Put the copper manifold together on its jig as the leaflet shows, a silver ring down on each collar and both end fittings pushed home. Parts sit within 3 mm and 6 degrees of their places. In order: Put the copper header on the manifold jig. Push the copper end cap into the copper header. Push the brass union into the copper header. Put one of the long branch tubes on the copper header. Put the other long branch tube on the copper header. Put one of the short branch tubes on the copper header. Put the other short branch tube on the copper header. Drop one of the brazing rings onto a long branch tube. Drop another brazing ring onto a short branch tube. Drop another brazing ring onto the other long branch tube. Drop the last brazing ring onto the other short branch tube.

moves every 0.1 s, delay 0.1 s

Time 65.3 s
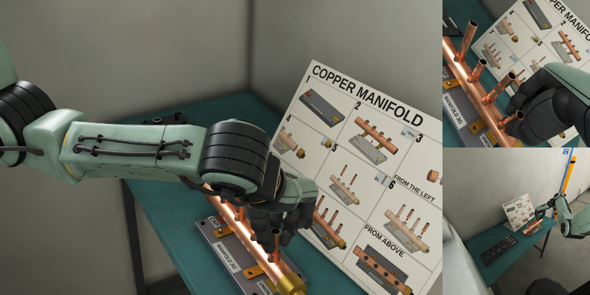C533 R519631390503600501561497579008t519541649i531568650m508568650r487552567e425584397

Ri500502500
R500499500t500495500i500506500m500506500r500500501
R500489500t500493500i500509500m500509500r500498505
R500477501t501494500i500507500r500497508
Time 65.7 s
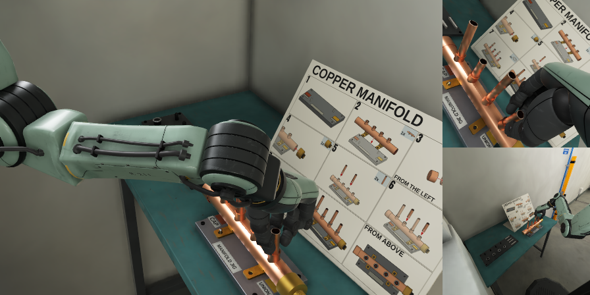C533 R519630389503600501561497579015t519539649i531573650m508572650r487552568e425583397

R498465504r500497508
R496457509500499500500t501500500i500499500m501500500r500499506
R491461521t500497500i500502500m500503500r500500504
R485471534i500503500r500500503
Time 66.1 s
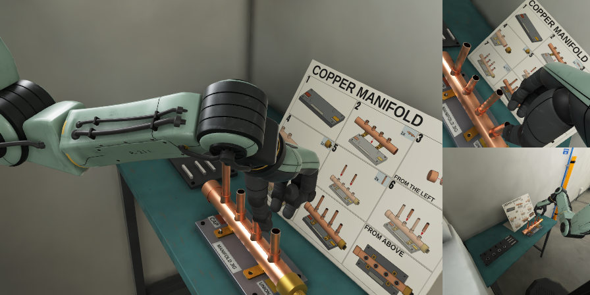C533 R518614392504600501561497579024t520534649i531577650m508578650r487548577e425584399

R481485543
R479496547500500501500
R478502548
R479503548501500501500
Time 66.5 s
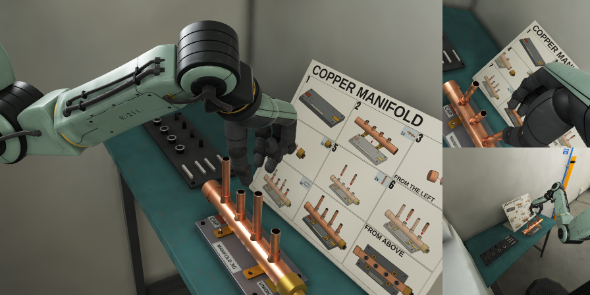C533 R509609411503600500561498579030t519531649i531581650m508581650r487548580e417589408

R479503548501500501500
R479503547
R479502547500500501500
R478502547
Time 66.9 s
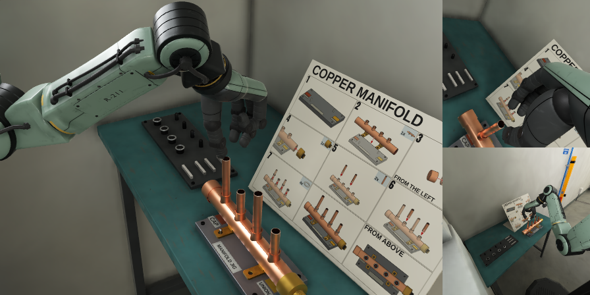C533 R500610432502600500561498579030t519531649i531581650m508581650r487548580e407593415

R478502547
R479503547501499501500
R479503547
R479503547
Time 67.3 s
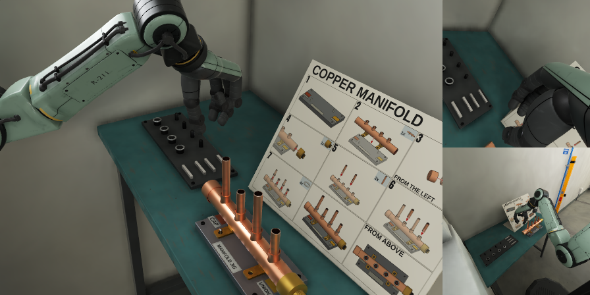C533 R490611453501600500561500579030t519531649i531581650m508581650r487548580e399595420

R479505547
R479509546
R480517543501500501500
R482524540
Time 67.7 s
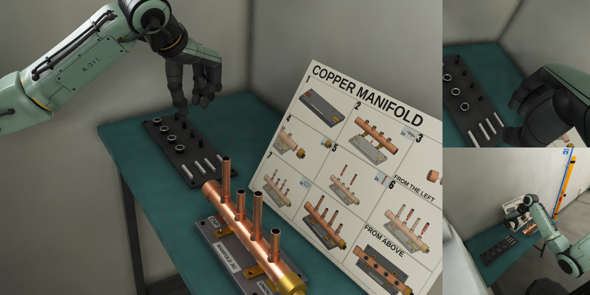C533 R481614474501600499561500579030t519531649i531581650m508581650r487548580e392596423

R485533534
R488541526
R492546518
R495547510
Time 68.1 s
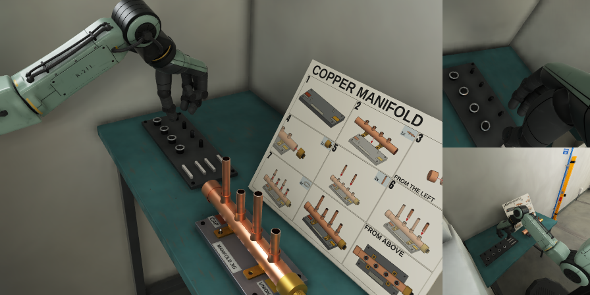C533 R474630487500600499561501579030t519531649i531581650m508581650r487548580e386596422

R498539505
R499528501
R500516499
hold
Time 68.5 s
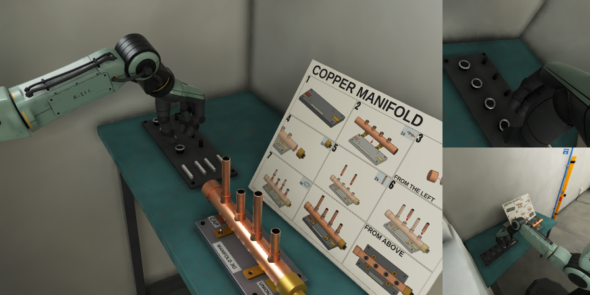C533 R473645489500600500561500579030t519531649i531581650m508581650r487548580e384596421

hold
hold
R501506500
R501512500t500503500i500499500m500498500
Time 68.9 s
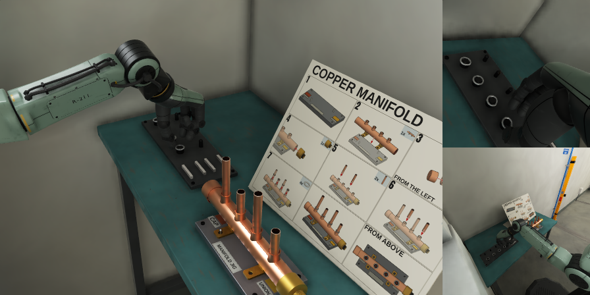C533 R473646489500600500561500579030t519531649i531581650m508581650r487548580e384596421

R500513500t500507500i500496500m500494500
R500510500
R500506500t500505500i500496500m500494500
Rt500505500i500496500m500494500
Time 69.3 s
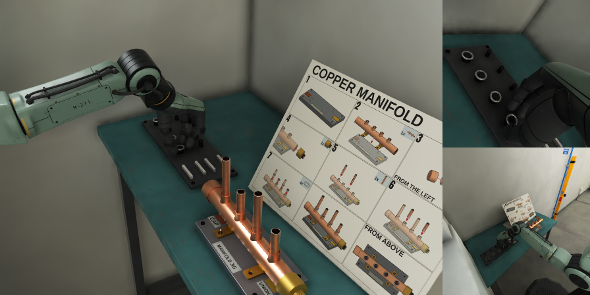C533 R473651489500600500561500579020t519537649i531577650m508575650r487548580e384596420

Rt500500499i500496501m500494500
Ri500496500m500499499
Rt500502500i500499500m500498499
Rt501507499i500499499m500497499r500500499
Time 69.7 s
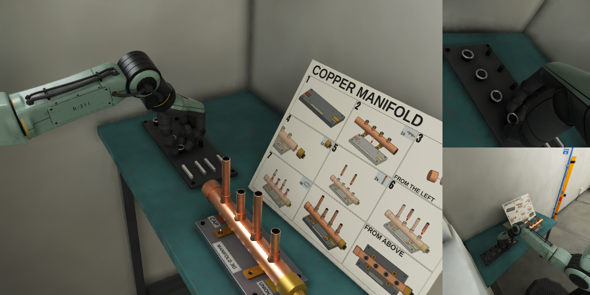C533 R474651489500600500561500579017t519537648i531573650m508572650r487548580e384596420

Rr500500497
Rr500500496
R500498500t500505499
R500492500r500501497
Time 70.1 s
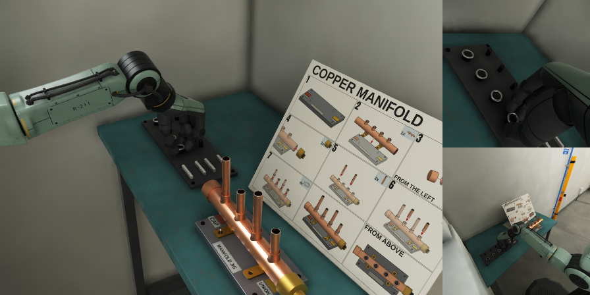C533 R473651489500600500561500579015t520539649i531574650m508572651r487548576e384596420

R500483499
R503473494
R506467486
R512470473
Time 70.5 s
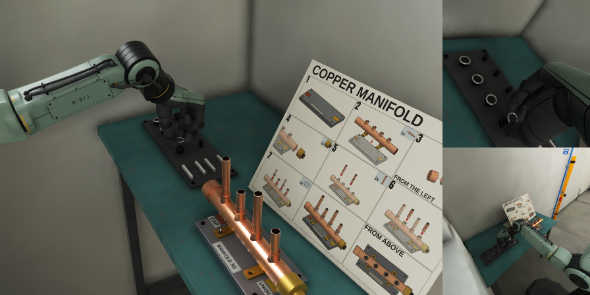C533 R474642487500600501561499579015t520539649i531574650m508572651r487549574e384596420

R517476462
R519479457
R518480456
R518480456
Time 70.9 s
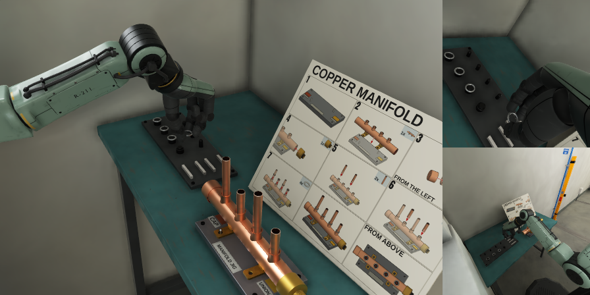C533 R481631471500600501561499579015t520539649i531574650m508572651r487549574e387596420

R519479456
R519479456
R519479457
R519479457
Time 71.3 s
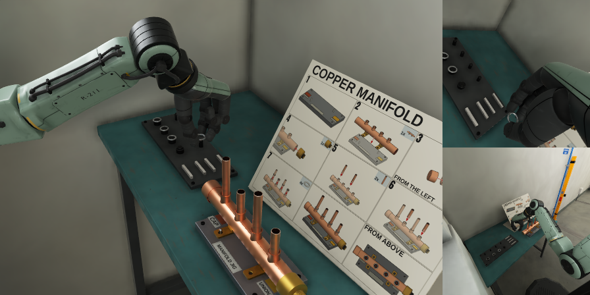C533 R489622452500600501561499579015t520539649i531574650m508572651r487549574e396595419

R519479456
R518481457
R517484460
R512496471
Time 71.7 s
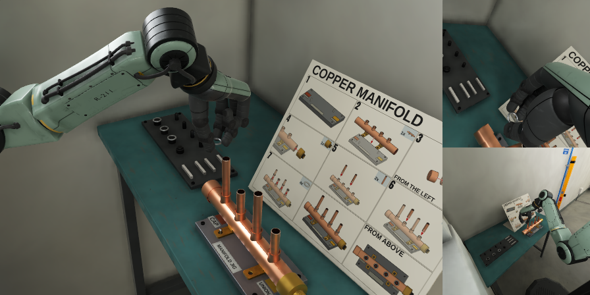C533 R497613433500600501561499579015t520539649i531574650m508572651r487549574e407593414

R507508485
R503509495
R500503499
hold
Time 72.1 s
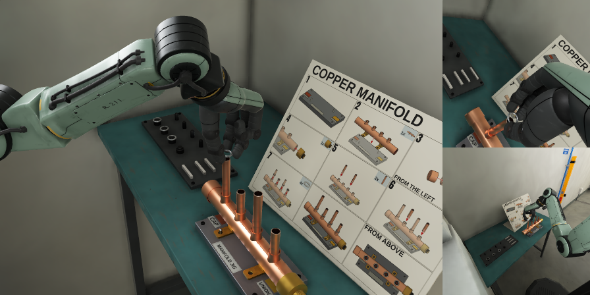C533 R500615427500600501561499579015t520539649i531574650m508572651r487549574e409592413

R500500499499500500500
hold
R500501500
R500503500
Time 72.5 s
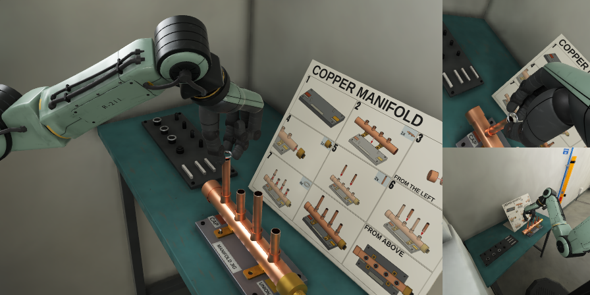C533 R500615427500600500561500579015t520539649i531574650m508572651r487549574e409592413

R500505499
R500505499
R500506500
R500509500
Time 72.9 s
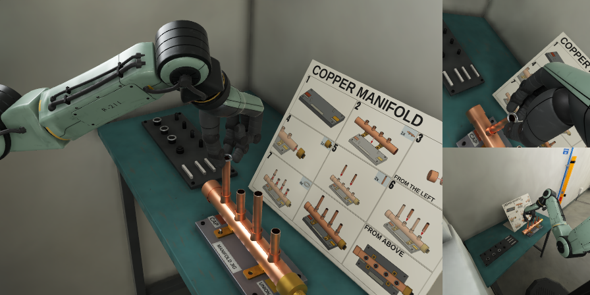C533 R500617427500600500561500579015t520539649i531574650m508572651r487549574e408592413

R499513500
R500520500
R500526500
R500529500
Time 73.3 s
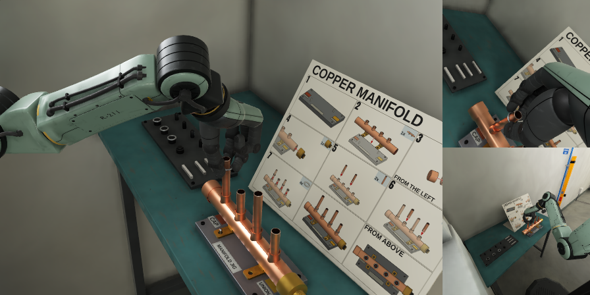C533 R500624427500600500561500579015t520539649i531574650m508572651r487549574e405593414

R500528500
R500522500
R500513500
R499506500
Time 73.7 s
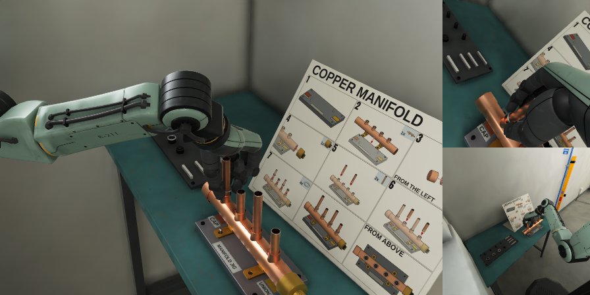C533 R500635427499600500561500579015t520539649i531574650m508572651r487549574e403594414

hold
hold
hold
Rt499504499m500498499r500500499
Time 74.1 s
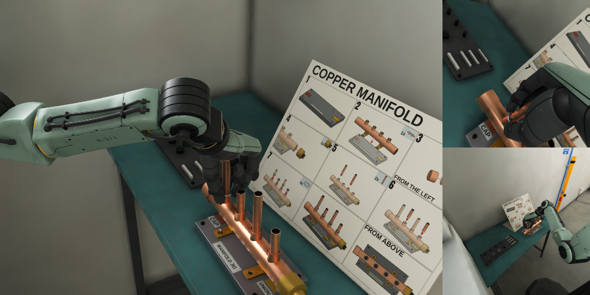C533 R500636427500600500561500579015t520539649i531574650m508572651r487549574e403594414

R500500500500501500500t500501500i500499500m500499500
Rt500499500i500501500m500501500r500500501
Rr500500501
Rt500499500i500502500m500501500
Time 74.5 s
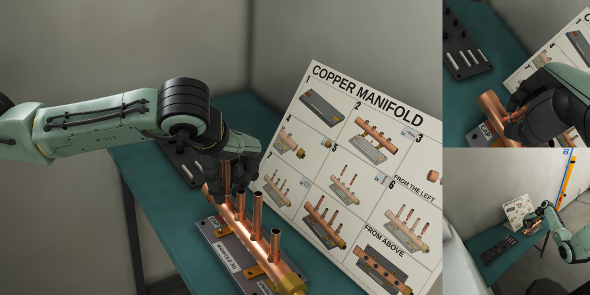C533 R500636427500600500561500579017t520537649i531575650m508573651r487549574e402594414

Rt500499500m500501500
R500498500t500497500i500503500m500503500
R500489500t500494500i500506500m500508500r500500501
R500477500m500508499r500499503
